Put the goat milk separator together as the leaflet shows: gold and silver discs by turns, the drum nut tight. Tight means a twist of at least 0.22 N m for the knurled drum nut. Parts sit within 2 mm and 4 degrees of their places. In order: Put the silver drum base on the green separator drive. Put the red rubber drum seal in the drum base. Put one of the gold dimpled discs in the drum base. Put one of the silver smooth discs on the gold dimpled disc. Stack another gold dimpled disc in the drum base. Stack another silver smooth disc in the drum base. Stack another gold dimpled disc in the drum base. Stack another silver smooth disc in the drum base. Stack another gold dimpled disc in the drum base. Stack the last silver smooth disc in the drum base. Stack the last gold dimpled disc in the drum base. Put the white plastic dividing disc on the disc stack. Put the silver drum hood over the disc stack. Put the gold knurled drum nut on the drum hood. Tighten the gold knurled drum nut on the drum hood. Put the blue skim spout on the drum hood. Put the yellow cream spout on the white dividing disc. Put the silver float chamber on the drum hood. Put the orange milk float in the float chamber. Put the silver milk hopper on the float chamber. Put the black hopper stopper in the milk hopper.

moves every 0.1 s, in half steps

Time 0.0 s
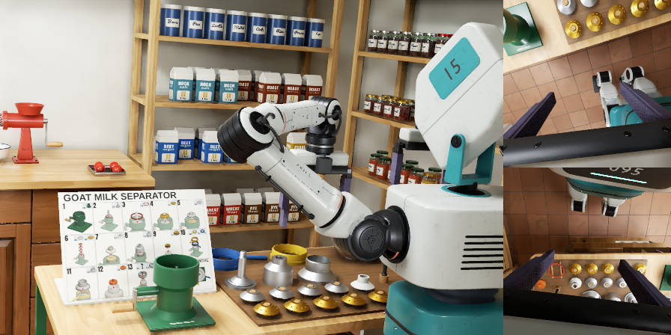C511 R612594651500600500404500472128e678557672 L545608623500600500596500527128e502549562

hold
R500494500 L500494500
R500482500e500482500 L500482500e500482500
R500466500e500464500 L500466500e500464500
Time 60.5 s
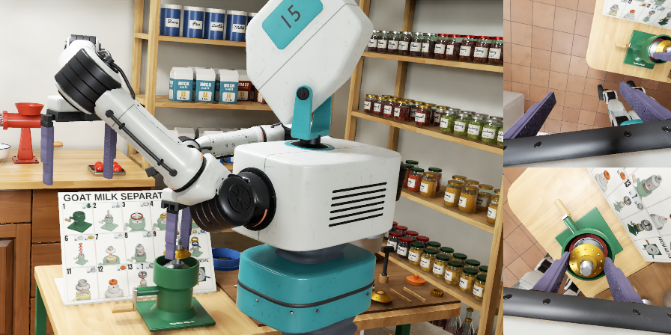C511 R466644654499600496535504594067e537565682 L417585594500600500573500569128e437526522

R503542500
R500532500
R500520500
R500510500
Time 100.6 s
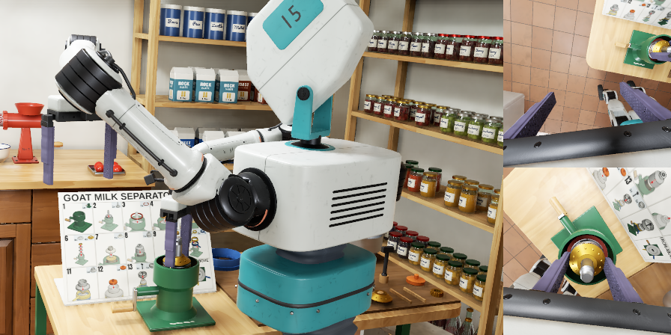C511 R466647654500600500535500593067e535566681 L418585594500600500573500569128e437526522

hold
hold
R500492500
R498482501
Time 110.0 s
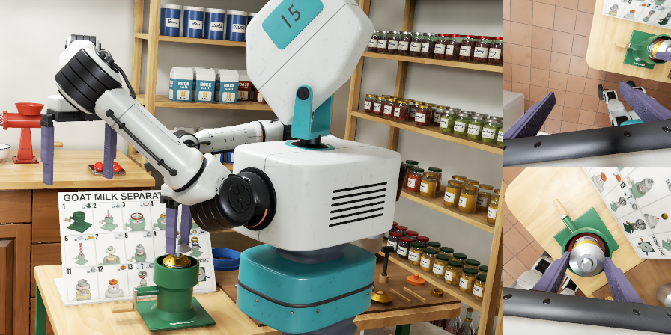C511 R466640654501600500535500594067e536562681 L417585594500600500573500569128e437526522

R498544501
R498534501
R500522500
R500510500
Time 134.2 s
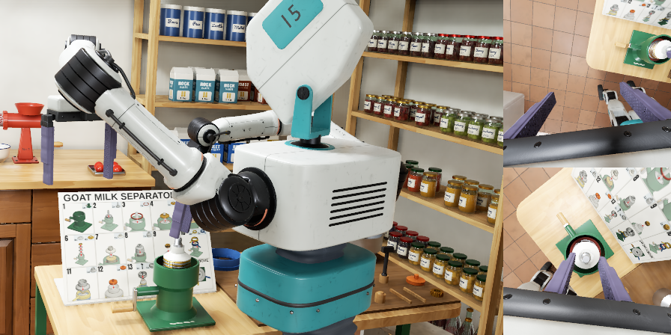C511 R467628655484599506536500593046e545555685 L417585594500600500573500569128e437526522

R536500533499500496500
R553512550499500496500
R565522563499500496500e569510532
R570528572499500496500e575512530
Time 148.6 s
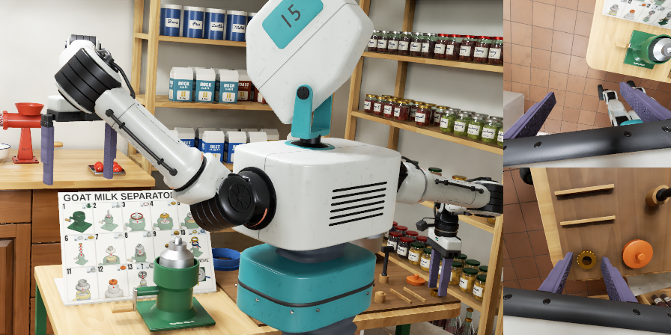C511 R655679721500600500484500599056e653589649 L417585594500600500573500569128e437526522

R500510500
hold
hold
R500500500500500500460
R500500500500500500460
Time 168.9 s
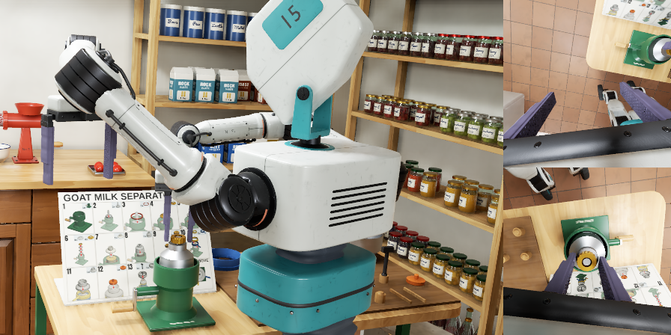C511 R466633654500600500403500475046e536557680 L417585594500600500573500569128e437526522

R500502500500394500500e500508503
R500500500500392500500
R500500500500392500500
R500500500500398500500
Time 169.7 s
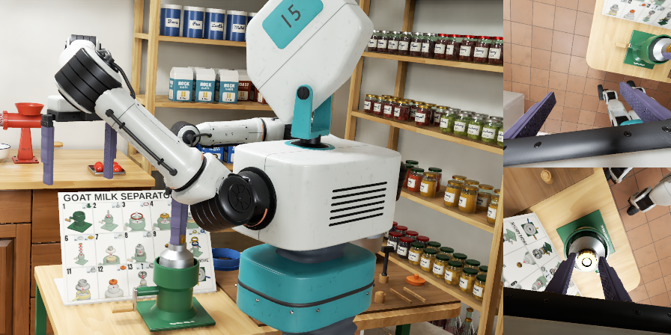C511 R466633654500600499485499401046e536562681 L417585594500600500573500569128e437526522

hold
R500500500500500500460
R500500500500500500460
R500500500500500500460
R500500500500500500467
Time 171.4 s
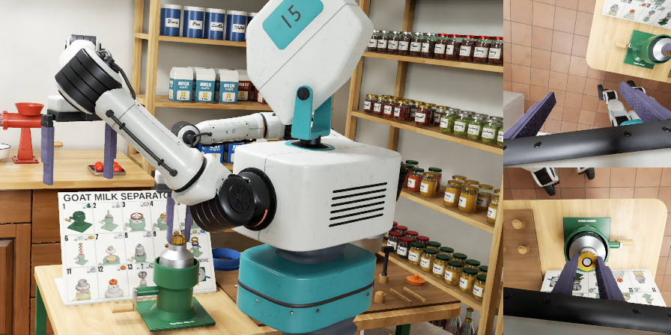C511 R466633654500600500401500484033e536557680 L418585594500600500573500569128e437526522

R500502500499608498500
R499502498499608498500
R499502498500608500500e498480491
R499500498500608500500
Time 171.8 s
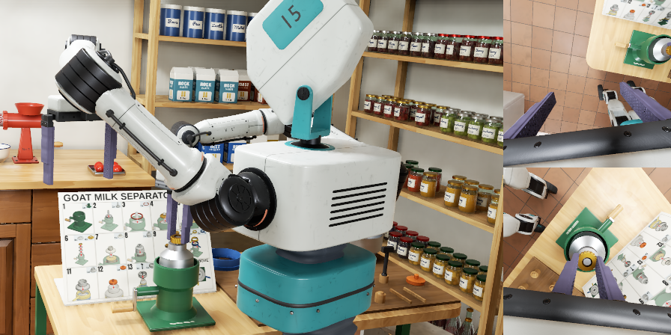C511 R466633654500600501421500561033e536554679 L418585594500600500573500569128e437526522

R500500500500606500500
R500500500498606501500
R500502500498608501500
R499502498500608500500e498478488
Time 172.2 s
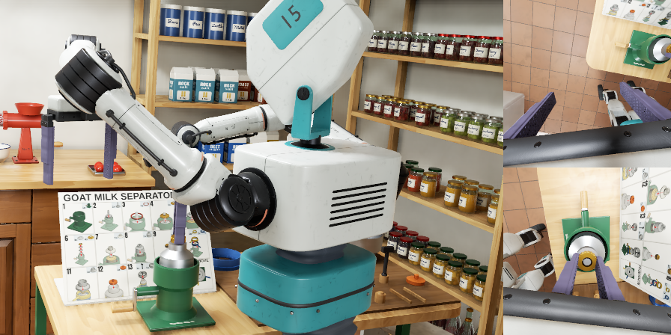C511 R466633654500600500490500600033e536551677 L418585594500600500573500569128e437526522

R499502498500608500500
R499502498500608500500
R499502498498608501500
R499500498498608501500
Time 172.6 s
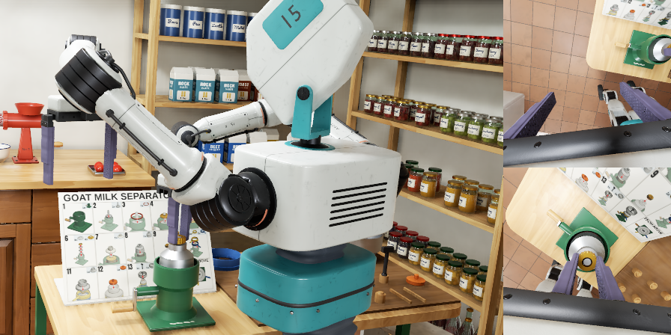C511 R466633654500600500566500575033e536546674 L418585594500600500573500569128e437526522

R497500500500606500500e498476484
R497500500500606500500
R499500498498608501500
R500500500500608503500
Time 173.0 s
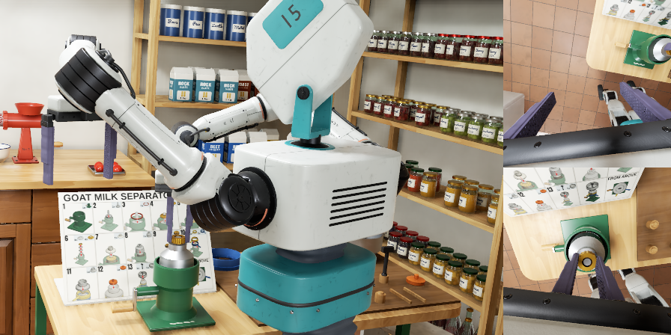C511 R466633654500600500600500503033e535541671 L418585594500600500573500569128e437526522

R500500500500608500500
R498500501500608500500e493474472
R498500501500602500500
R500500500500580500500
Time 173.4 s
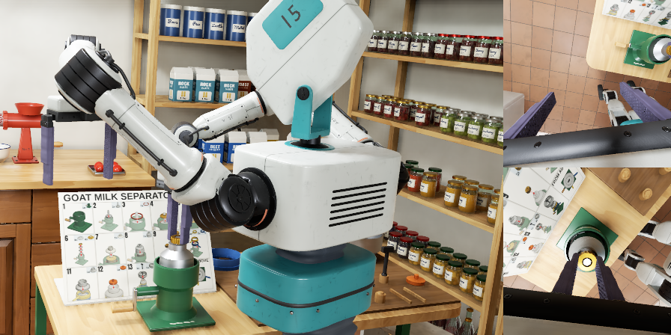C511 R466633654500600499573499432033e534536666 L417585594500600500573500569128e437526522

R500500500500554500514
R500500500500528500513
hold
hold
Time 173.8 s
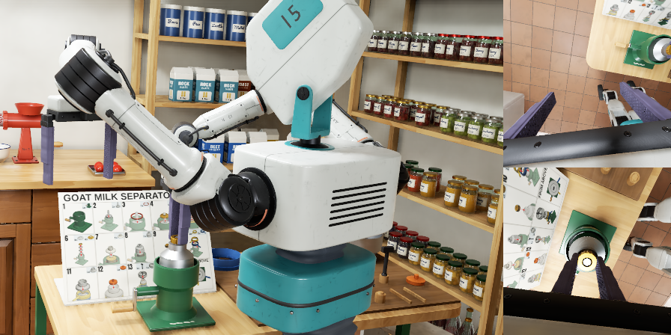C511 R466633654500600499559499420045e534534664 L417585594500600500573500569128e437526522

hold
hold
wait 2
R500500500500454500500
R500500500500410500500
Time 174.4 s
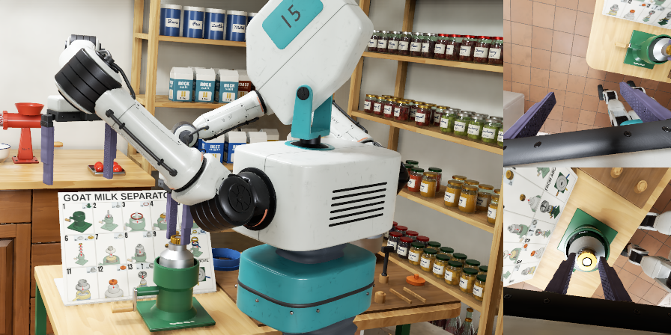C511 R466633654500600499577499436046e534535665 L417585594500600500573500569128e437526522

R498500501501394502500
R498500501501392502500
R500500500500392500500
R500502500500394500500
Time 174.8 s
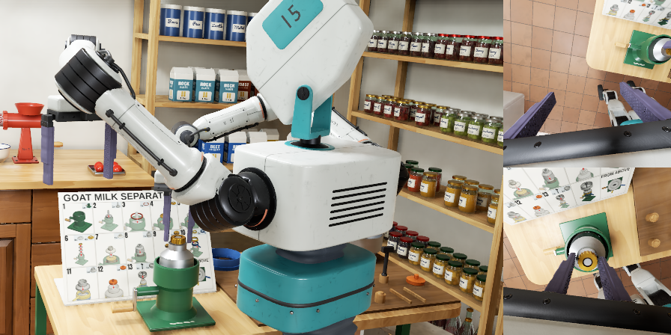C511 R466633654500600499599500512046e535541670 L417585594500600500573500569128e437526522

R500502500500394500500
R502502499500392500500
R500500500500392500500e502516512
R500500500500394500500
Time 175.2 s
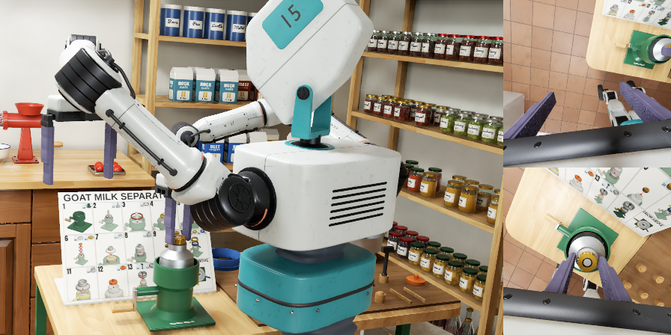C511 R466633654501600500559500581046e535546674 L417585594500600500573500569128e437526522

R499498498500394500500
R500500500500392500500
R501500502498392501500
R501502502498394501500
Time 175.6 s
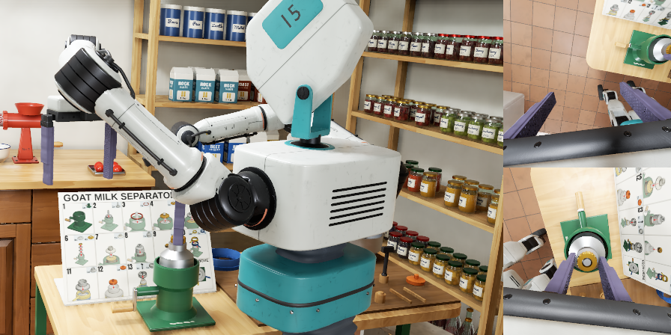C511 R466633654500600500481500598046e536550677 L417585594500600500573500569128e437526522

R500500500500394500500
R500500500500392500500e498514504
R499500498500392500500
R500500500500394500500
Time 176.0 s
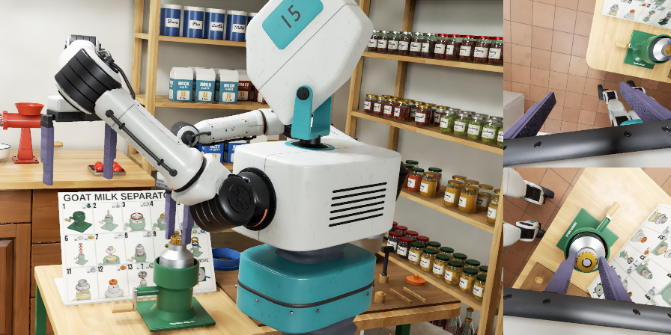C511 R466633654500600500415500553046e536554679 L417585594500600500573500569128e437526522

R500500500500394500500
R500500500500392500500
R500502500500392500500e501512504
R500500500500392500500
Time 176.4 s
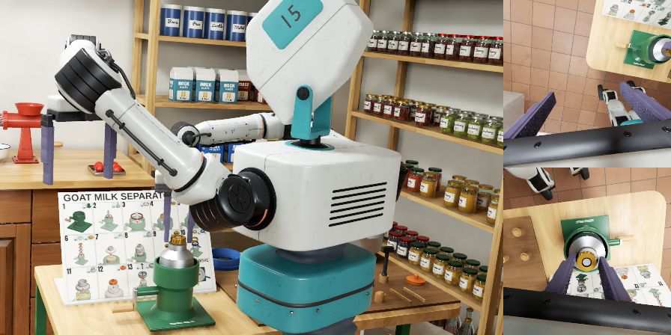C511 R466633654500600500403500475046e536558680 L417585594500600500573500569128e437526522

R500500500500392500500
R500500500500394500500
R500500500500394500500
R500502500500396500500e498508501
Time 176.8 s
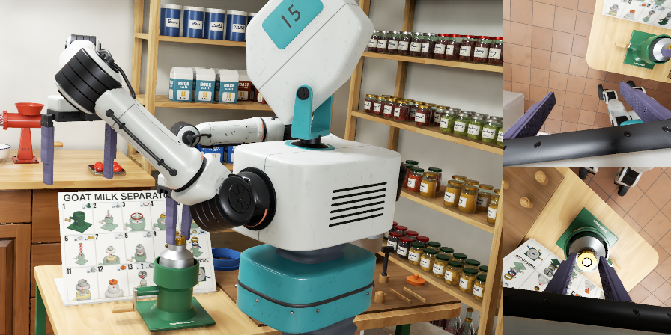C511 R466633654500600500452500412046e536561681 L417585594500600500573500569128e437526522

R500500500500418500500
R500498500500446500500
R500500500500472500500
hold
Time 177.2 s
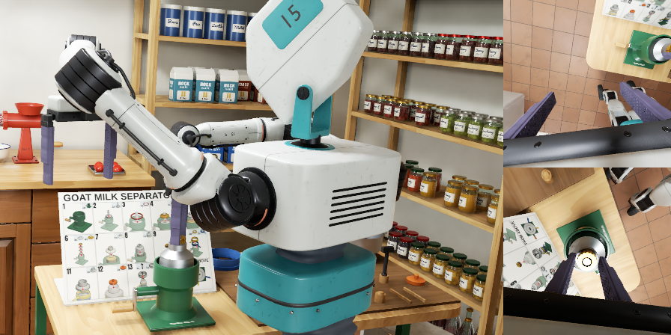C511 R466633654500600500486500401046e536562681 L417585594500600500573500569128e437526522

hold
R500500500500502500460
R500500500500500500460
R500500500500500500460
R500500500500500500463
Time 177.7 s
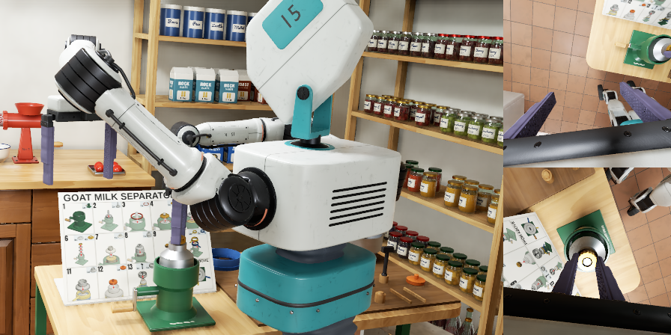C511 R466633654500600500486500401033e536562681 L417585594500600500573500569128e437526522

hold
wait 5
R500500500500546500500
R500500500500592500500
R500500500500606500500
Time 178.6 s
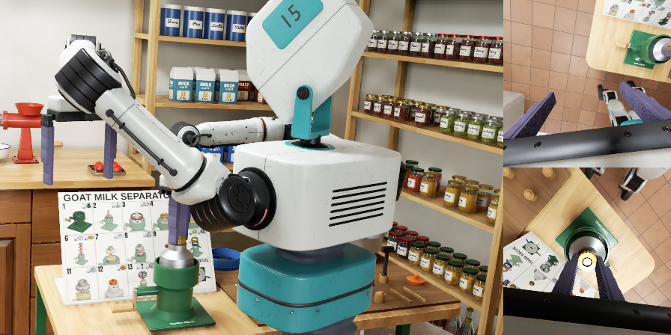C511 R466633654500600500445500417033e536561681 L417585594500600500573500569128e437526522

R500500500500606500500e498482494
R500500500500608500500
R500502500500608500500
R502502499500608500500
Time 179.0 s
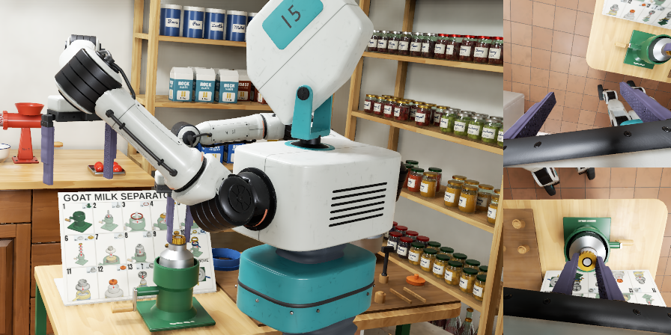C511 R466633654500600500401500484033e536558680 L418585594500600500573500569128e437526522

R502502499500608500500
R502502499499608498500
R500500500499608498500e498480491
R499500498499608498500
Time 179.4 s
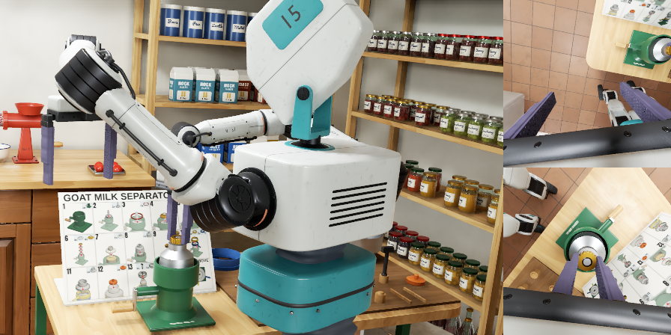C511 R466633654500600500421500561033e536555679 L418585594500600500573500569128e437526522

R499500498500606500500
R500500497500606500500
R499502498500608500500
R499500498500608500500
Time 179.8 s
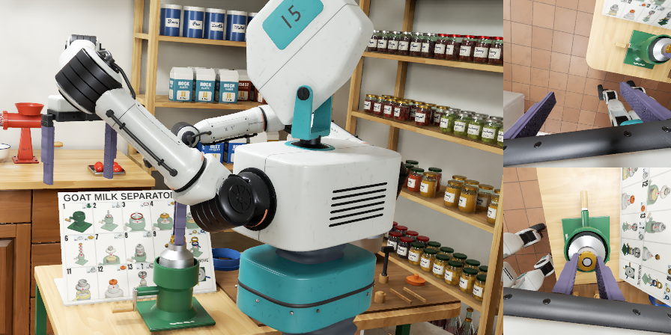C511 R466634654500600500490500600033e536551677 L418585594500600500573500569128e437526522

R499500498498608501500e498476488
R499500498498608501500
R499500498500608500500
R499500498500608500500
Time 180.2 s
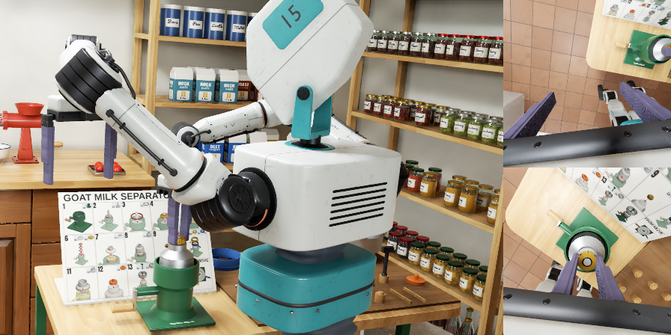C511 R466634654500600500566500575033e535546674 L418585594500600500573500569128e437526522

R500500500498608501500
R500500500498606501500
R498500501500606500500
R498500501500608500500e494474477
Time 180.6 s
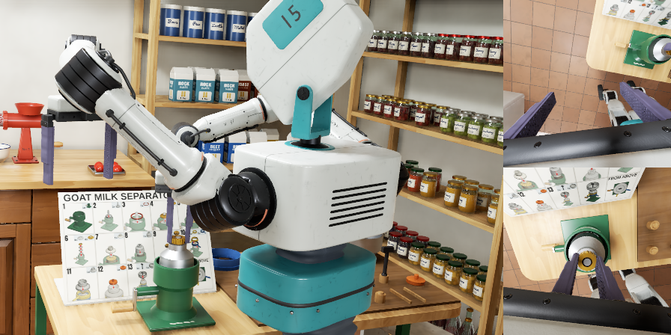C511 R466634654500600500600500503033e535542672 L418585594500600500573500569128e437526522

R498500501500608500500
R498500501500608500500
R498500501500604500500
R498500501500580500500
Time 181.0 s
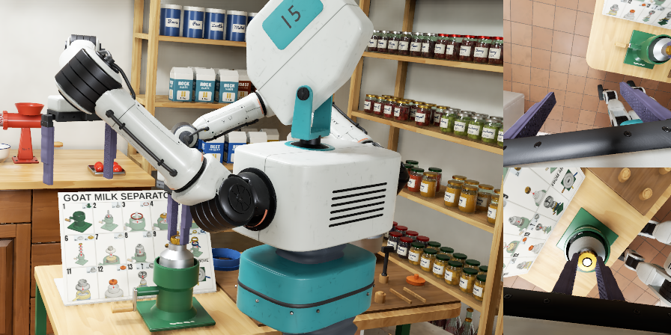C511 R466634654500600499573499431033e534537666 L418585594500600500573500569128e437526522

R498500501500554500514
R498500501501528502513
hold
hold
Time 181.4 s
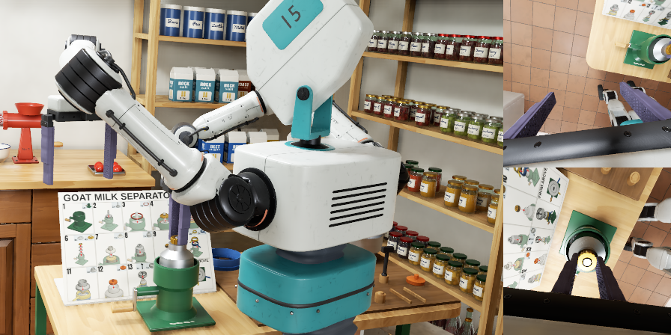C511 R466634654500600500559500419044e534535665 L418585594500600500573500569128e437526522

hold
hold
R503500500
hold
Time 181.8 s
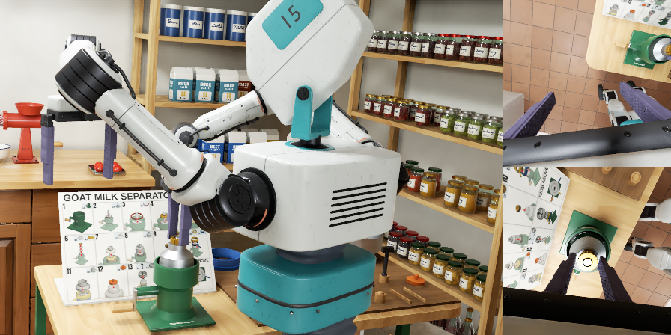C511 R466634654499600500559500420046e534535665 L417585594500600500573500569128e437526522

hold
hold
R499500498499454498500
R499500498500408500500
R500502500500394500500
